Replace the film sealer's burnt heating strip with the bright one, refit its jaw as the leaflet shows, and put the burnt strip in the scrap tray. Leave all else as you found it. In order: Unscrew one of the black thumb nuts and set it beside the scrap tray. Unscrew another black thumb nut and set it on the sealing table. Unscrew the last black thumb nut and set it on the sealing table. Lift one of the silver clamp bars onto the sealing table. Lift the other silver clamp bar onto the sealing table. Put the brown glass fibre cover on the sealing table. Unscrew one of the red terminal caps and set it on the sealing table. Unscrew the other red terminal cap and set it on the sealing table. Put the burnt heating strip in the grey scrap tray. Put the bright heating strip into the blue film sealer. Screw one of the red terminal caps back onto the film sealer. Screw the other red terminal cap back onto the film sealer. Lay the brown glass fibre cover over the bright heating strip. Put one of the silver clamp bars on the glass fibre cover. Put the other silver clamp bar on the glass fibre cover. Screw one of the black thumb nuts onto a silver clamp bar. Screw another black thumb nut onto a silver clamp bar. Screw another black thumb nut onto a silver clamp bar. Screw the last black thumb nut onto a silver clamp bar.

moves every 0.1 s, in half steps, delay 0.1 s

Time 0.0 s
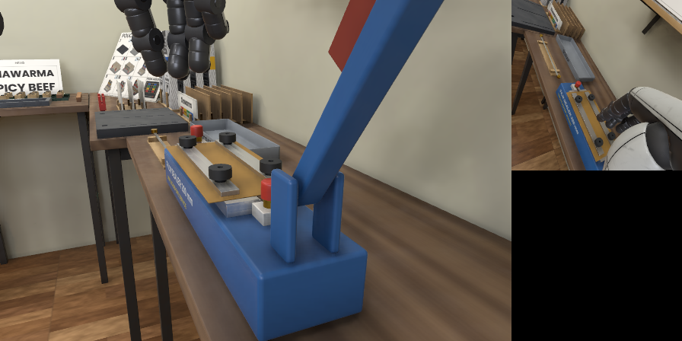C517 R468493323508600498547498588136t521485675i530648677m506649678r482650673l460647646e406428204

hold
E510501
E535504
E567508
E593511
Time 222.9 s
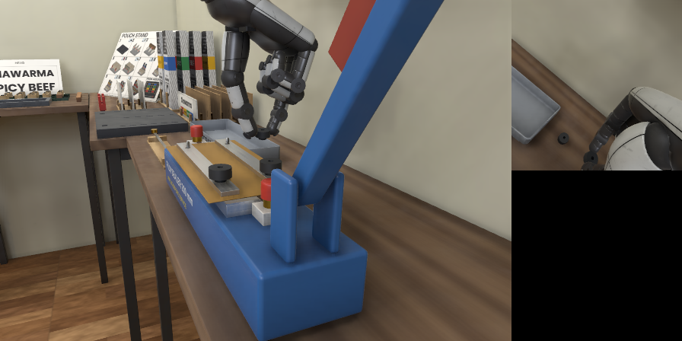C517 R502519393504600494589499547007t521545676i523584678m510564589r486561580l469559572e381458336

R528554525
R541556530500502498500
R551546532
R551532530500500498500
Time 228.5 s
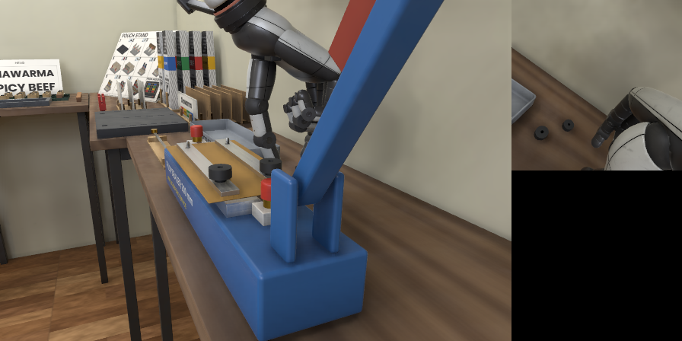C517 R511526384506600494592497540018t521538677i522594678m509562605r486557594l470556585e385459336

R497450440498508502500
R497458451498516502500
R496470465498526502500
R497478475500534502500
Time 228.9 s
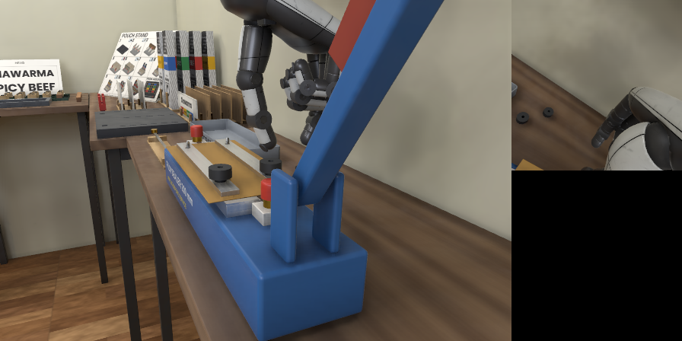C517 R510517371505600494594497534018t521538677i522594678m509562605r486557594l470556585e380458334

R495486483498536502500
R495486481498536500500
R495488481498538500500
R496490477498538500500
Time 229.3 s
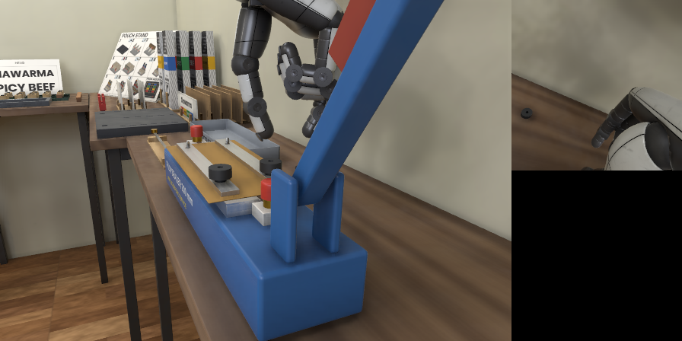C517 R509513366503600493600498509018t521538677i522594678m509562605r486557594l470556585e377458334

R496492477498538500500
R494496477498538502500
R494498477498536502500
R494498477498536502500
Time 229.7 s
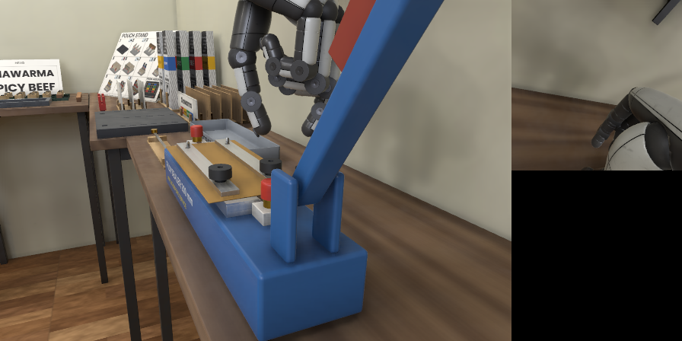C517 R509511361501600493598498480018t521538677i522594678m509562605r486557594l470556585e376458334

R492496476498538500500
R492496476498538500500
R490496476498538502500
R490498478498538502500
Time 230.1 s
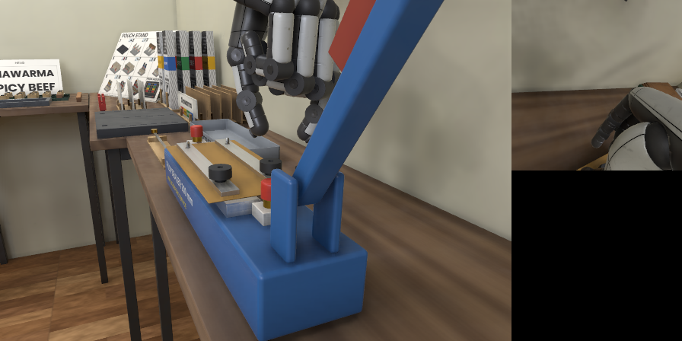C517 R508511356499600493588498453018t521538677i522594678m509562605r486557594l470556585e378458334

R491498480498536502500
R494500479500538502500
R496502479500538502500
R494504479498536502500
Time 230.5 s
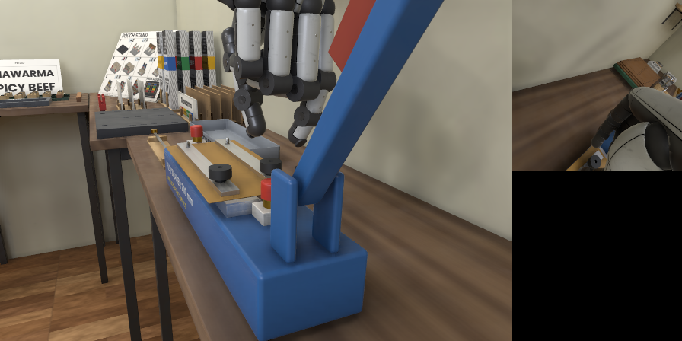C517 R507510351497600494572498430018t521538677i522594678m509562605r486557594l470556585e381459336

R495504481498534502500
R495504483500530502500
R498512489500520502500
R499518494
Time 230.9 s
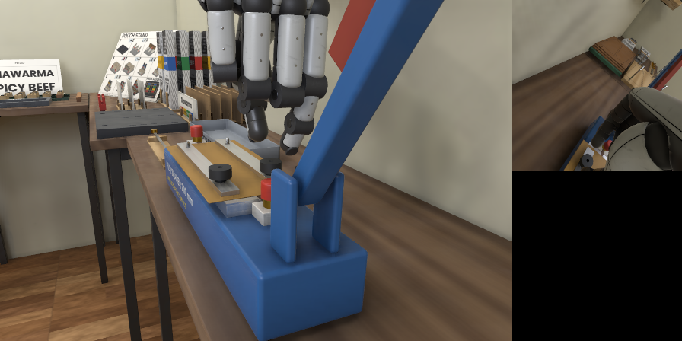C517 R506511347495600495552498415018t521538677i522594678m509562605r486557594l470556585e386459337

R498514498498502502500
R498506500
hold
hold
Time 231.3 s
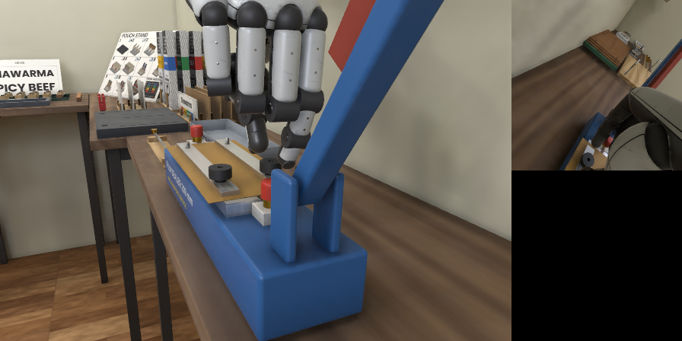C517 R506514346494600494549498413018t521538677i522594678m509562605r486557594l470556585e387460338

R500500500
R498504500
R498508500
R498510500
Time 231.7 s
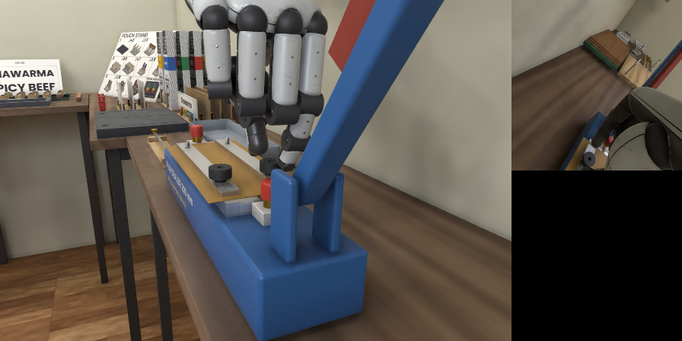C517 R506515346494600494549498413018t521538677i522594678m509562605r486557594l470556585e387460338

R498508500
R498506500
hold
hold
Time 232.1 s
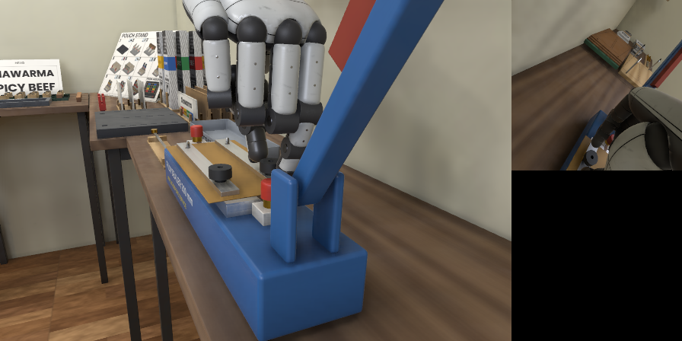C517 R506517346494600494549498413018t521538677i522594678m509562605r486557594l470556585e387460338

R498500500
hold
Rt500504500i499496500
Rt500506500i500494500
Rt500506500i500494500
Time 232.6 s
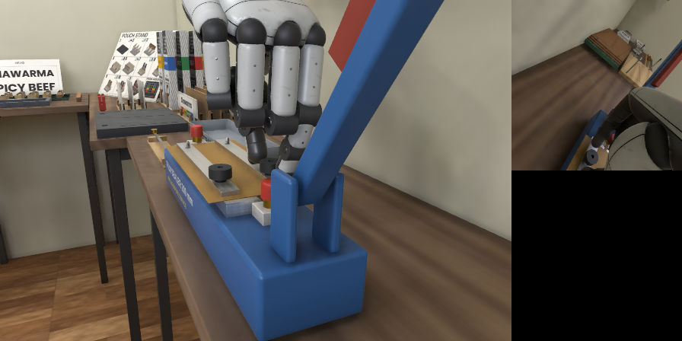C517 R506517346494600494549498413017t521539677i522593678m509562605r486557594l470556585e387459338

Rt500506500i501493500
Rt500506500i501493500
Rt500506499i500499499
Rt501506498i501493498m500500499r500500499l500500499
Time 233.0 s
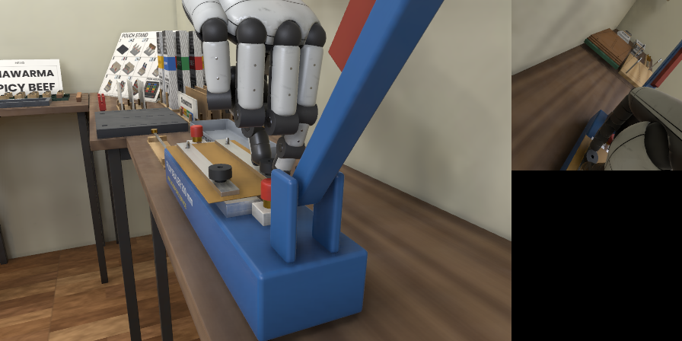C517 R506517346494600494549498413007t521546677i522587679m509562605r486557594l470556585e387459338

Rt501511496i502487496m500500496r500500496l500500496
R500498500500496500500t501515495i502482494m500499495l501501496
R500498500500480500500m500500495r500500496l501501496
R498498500502458500500i503483495m500500495r500500496l501501497
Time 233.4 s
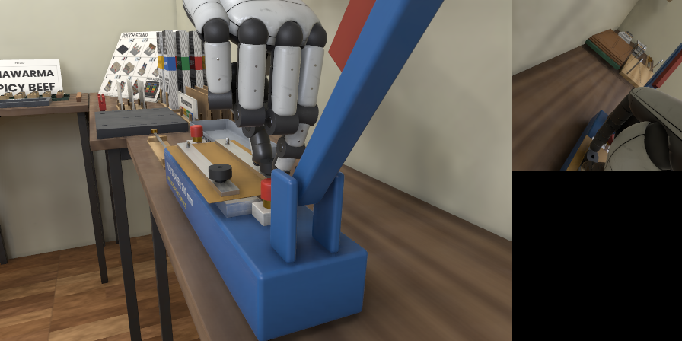C517 R506517346494600494551498414005t521548676i522586678m509561601r486557590l470556581e387459338

R496498499502430500500m500500496r500500496l500501497
R496498497502412498500m500500496r500501496l500501497
R496498497501416496500m500500496r500501496l500501497
R496498499503430496500m500500496r500501496l500501497
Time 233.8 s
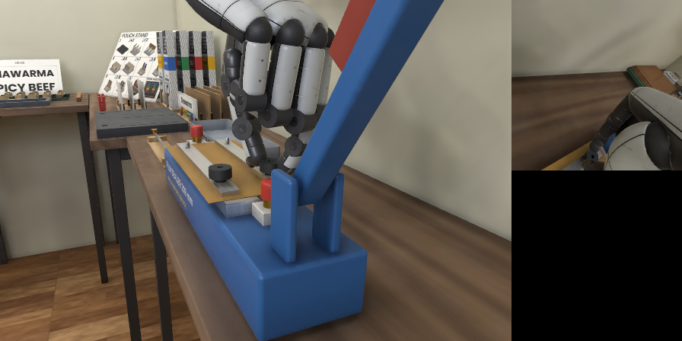C517 R505517346496600492588499453004t524548676i522585678m510562596r486558585l470558577e376458334

R498500500502436498500m500500496r500501496l500501497
R498500498502440498500t498514496m500501496l500501497
R498500498503444496500r499502498
R498500498503446496500m499502498
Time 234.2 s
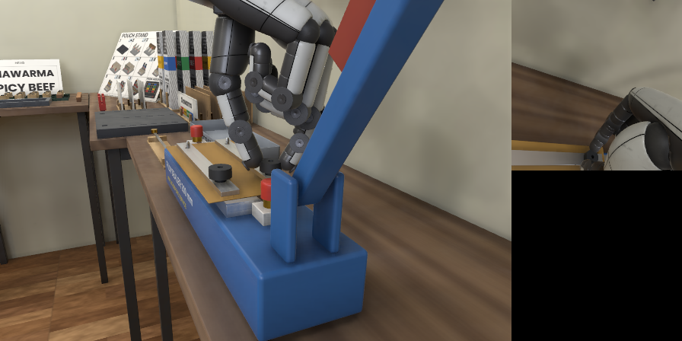C517 R504517346500600491600499498005t524548676i522585678m510563591r486559580l469559573e370458332

R498500498502444498500
R498500500502444500500
R500500500502444500500
R500500500504442501500
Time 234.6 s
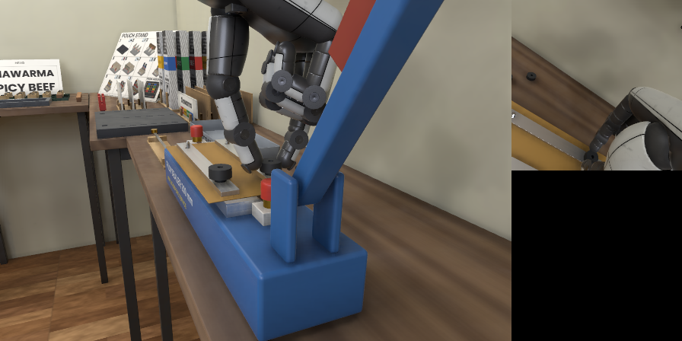C517 R503517345505600492592499539005t523548676i523585678m509564589r486560580l469559572e372458332

R498500500504438501500
R500500498502434500500
R500500498502430500500
R500500500502424502500
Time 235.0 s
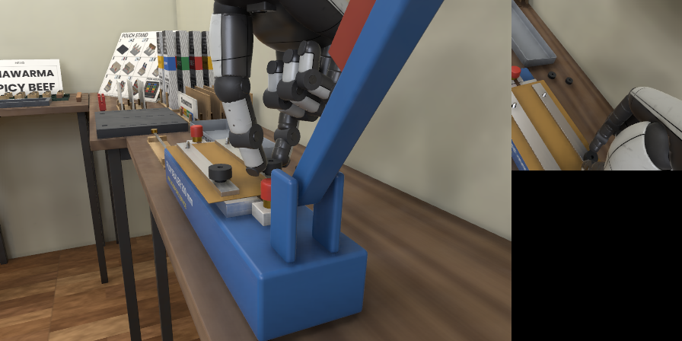C517 R503517344508600495564499577005t523548677i523585678m509564589r486560580l469559572e383459331

R500502500502420502500
R500502500503426505500
R500502500501440504500
R502502500501460504500t498515496r500501499
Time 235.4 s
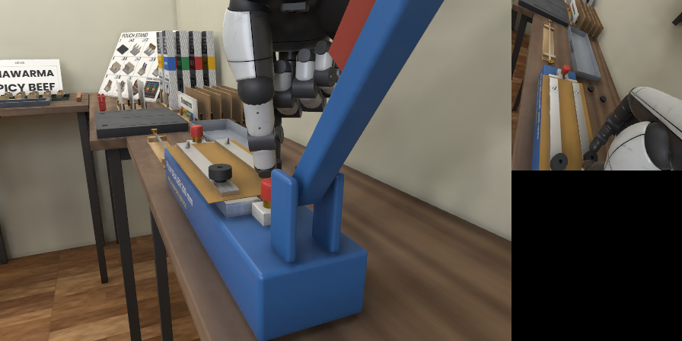C517 R503517343509600500514498599005t523548677i523584678m509564589r486560580l469559572e400463328

hold
R500502500502496502500
hold
hold
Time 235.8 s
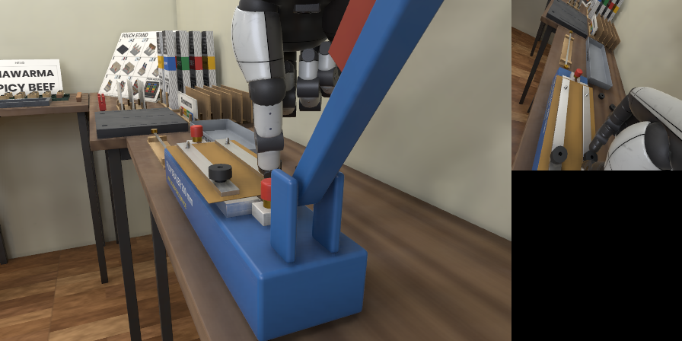C517 R503517343508600502501498600006t523547677i523584678m509564589r486561579l469559572e407466327

R498498500500500500500
hold
R500500500
hold
hold
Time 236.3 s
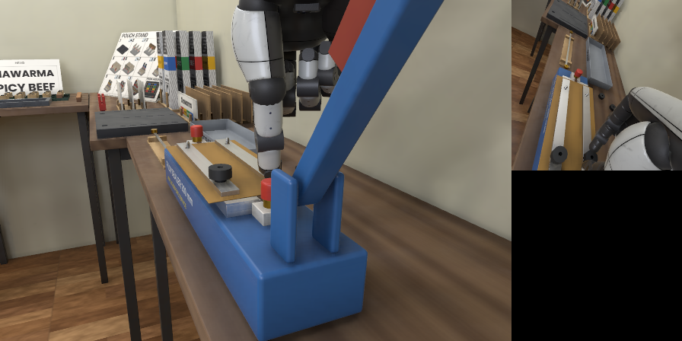C517 R503517343508600502501498600007t523547677i523585679m509564589r486561579l469559572e407466327

Rt499508498i501491498
Rt500501500i500499500
Rt500499500i500501500
Rt500499500i500501500
Rt500498499i500502499
Rt500498500i500503500
Rt499493499i499509499m500500503r500498503l500499502
Rt499494500i499507500m500498509r500497509l501497508
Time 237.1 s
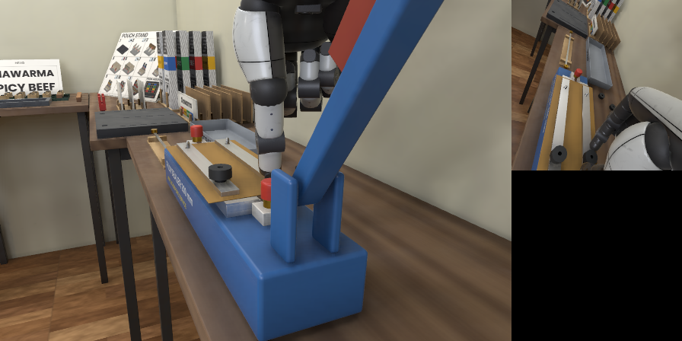C517 R503517343508600502501498600011t523544677i523588678m509564589r486560579l469559572e407466327

Rt499496500i499504500m500499506r500499507l500498505
Rm500499509r500499504l501497505
Rm500501505r500500503l501498504
R498500500m500500503
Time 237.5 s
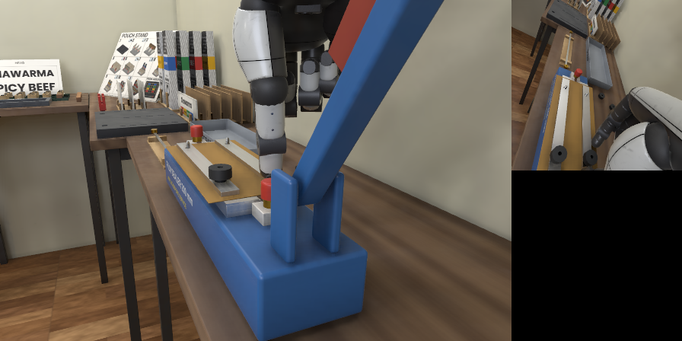C517 R503517343508600502501498600019t522538677i522595678m509562600r486558588l469555579e407466327

R498500500500510502500m500500503r500500503l501500503
R498500500500530502500t500501500m500500503r500500503
R498498500500550500500m500500503r500500503l500501502
R496496499500568498500m500500502
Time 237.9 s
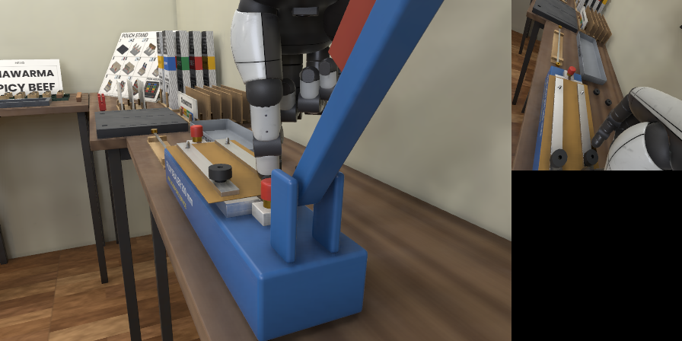C517 R503517343507600500516498599019t522539677i522595678m509563603r486558592l470555583e405465327

R498496500498578498500m500499502r500499501
R498496500499578496500r500499501
R498498502499572496500
R498496502499568496500
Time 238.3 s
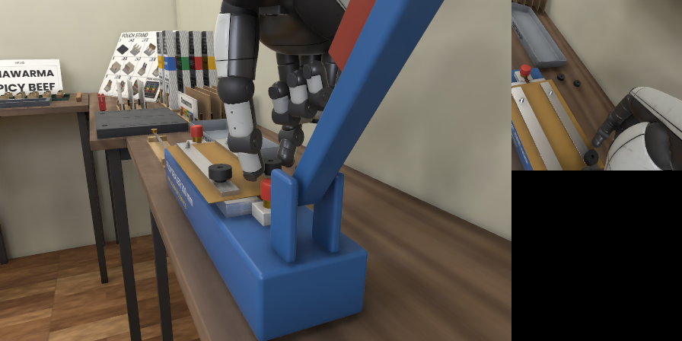C517 R503517344505600496566499575018t522539677i522594678m509562605r486557594l470556584e388459330

R498496502499562496500
R498496500499558496500
R498498500499556496500
R498498500498556498500
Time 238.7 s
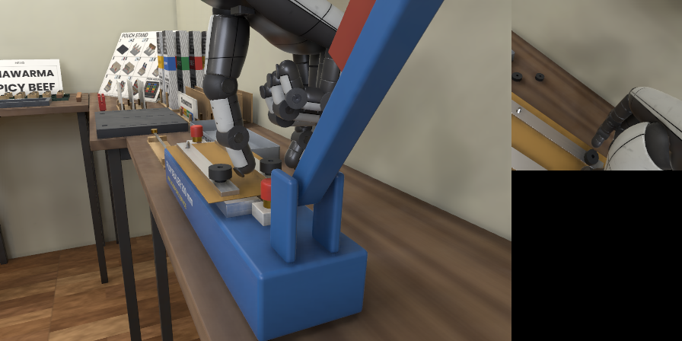C517 R503517345503600494593499537018t522539677i522594678m509562605r486557594l470556584e375458332

R498498502498554498500
R500498502496554499500
R500498500496554499500
R500498500498558500500
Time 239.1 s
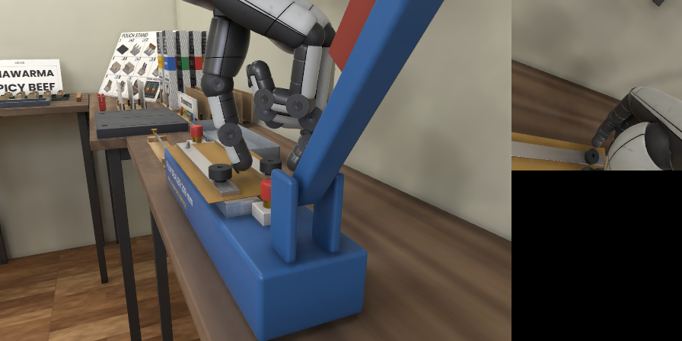C517 R503517346501600493600499496018t522539677i522594678m509562605r486557594l470556584e369458332

R500498500498562500500
R502496500496566499500
R502498500496576499500
R500500500498588502500
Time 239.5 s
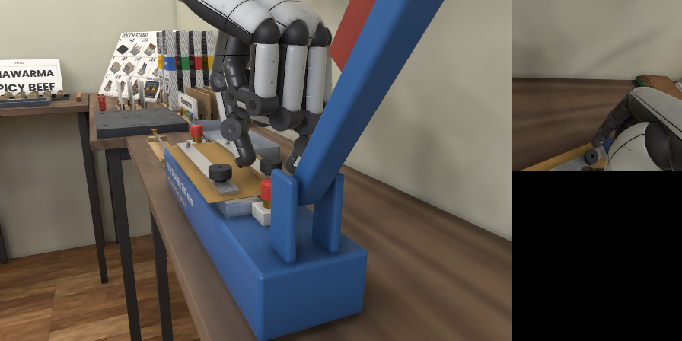C517 R504517346498600494586498450018t522539677i522594678m509562605r486557594l470556584e372458332

R502500500498578502500
R502500500498558502500
R500500500497534504500
R500500500
